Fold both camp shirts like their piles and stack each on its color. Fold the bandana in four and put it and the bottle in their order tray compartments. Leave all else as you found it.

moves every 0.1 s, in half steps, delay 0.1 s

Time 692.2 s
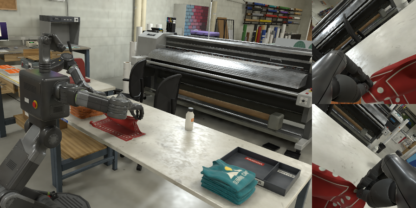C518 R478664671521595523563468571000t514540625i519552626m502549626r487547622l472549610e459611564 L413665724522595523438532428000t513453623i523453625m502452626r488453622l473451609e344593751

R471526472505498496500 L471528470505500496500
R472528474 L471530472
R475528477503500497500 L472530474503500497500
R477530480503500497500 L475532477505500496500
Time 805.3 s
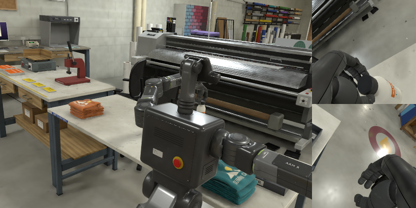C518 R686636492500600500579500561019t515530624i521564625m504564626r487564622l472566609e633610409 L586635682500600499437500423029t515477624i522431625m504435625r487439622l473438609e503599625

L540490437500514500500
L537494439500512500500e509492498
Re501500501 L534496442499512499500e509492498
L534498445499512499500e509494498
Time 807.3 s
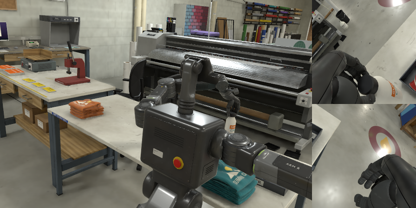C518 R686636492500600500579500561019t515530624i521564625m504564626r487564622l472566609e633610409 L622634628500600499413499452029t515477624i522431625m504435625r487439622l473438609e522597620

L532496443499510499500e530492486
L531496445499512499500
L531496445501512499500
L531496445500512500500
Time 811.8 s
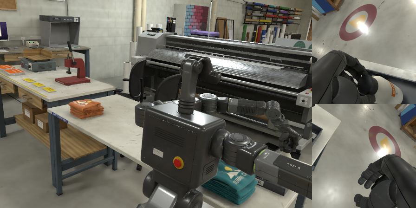C518 R686636492500600500579500561019t515530624i521564625m504564626r487564622l472566609e633610409 L670650555500600499400500492029t515477624i521431625m504435626r487439622l473438609e569604576

L499506501
Lt501475493
hold
hold
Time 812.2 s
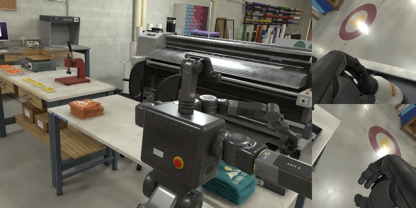C518 R686636492500600500579500561019t515530624i521564625m504564626r487564622l472566609e633610409 L670652555500600499400500492029t515477624i521431625m504435626r487439622l473438609e570605576

hold
hold
L496496501
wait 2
L494496500
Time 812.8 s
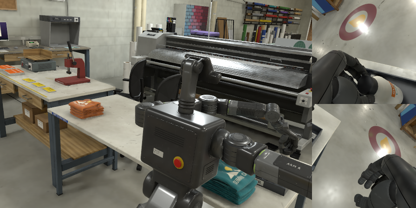C518 R686636492500600500579500561019t515530624i521564625m504564626r487564622l472566609e633610409 L670652555500600499400500492029t514477624i521431625m504435626r487439622l473438609e569605576

hold
hold
hold
L497500500
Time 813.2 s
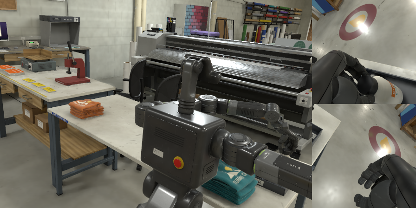C518 R686636492500600500579500561019t515530624i521564625m504564626r487564622l472566609e633610409 L670652555500600499400500492029t514477624i521431625m504435626r487439622l473438609e569605576

L497502500
L496506498
L496506498
L496506498
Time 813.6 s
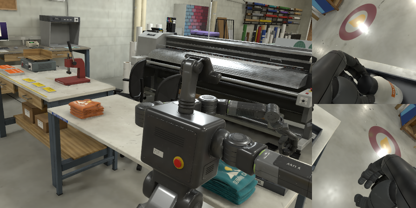C518 R686636492500600500579500561019t515530624i521564625m504564626r487564622l472566609e633610409 L670653555500600499400500492029t514477624i521431625m504435626r487439622l473438609e569606577

L497504500
L496504501
L496504501
L496504501
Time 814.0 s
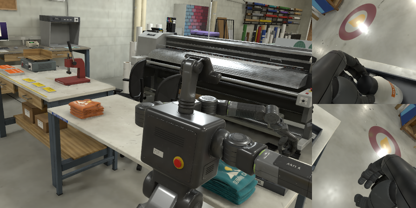C518 R686636492500600500579500561019t515530624i521564625m504564626r487564622l472566609e633610409 L670654555500600499400500492029t514477624i521431625m504435626r487439622l473438609e569606577

L497502500
L497504500
L496504501501500501500
L494506500
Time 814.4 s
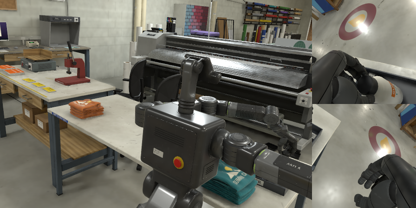C518 R686636492500600500579500561019t515530624i521564625m504564626r487564622l472566609e633610409 L669655554500600500400500492029t514477624i521431625m504435626r487439622l473438609e569607577

L497496500500500500500
hold
hold
Lt503476494m500506499
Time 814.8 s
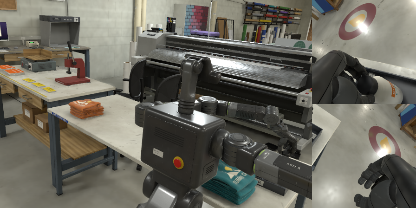C518 R686636492500600500579500561019t515530624i521564625m504564626r487564622l472566609e633610409 L670655554500600500400500492029t514477624i521431625m504435626r487439622l473438609e569607577

L496498501
hold
Lt502485497i500512497m500503499
Lt500497500i500502500m500500499
Lt500501500i500499500m500499500r500499500l500499500
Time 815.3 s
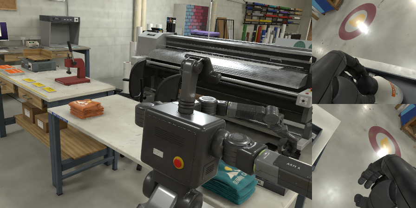C518 R686636492500600500579500561019t515530624i521564625m504564626r487564622l472566609e633610409 L669655554500600500400500492030t515478625i521431625m504435626r487439622l473438609e569607577

Li500498500m500498500r500498500l500498500
Lt500501499m500497500r500497500l500497500
Lt500502500i500498500m500497500r500497500l500497500
Lt500506500i500493500m501490500r500490500l500490500
Lt500510500i500488500m501486500r500483500l500485500
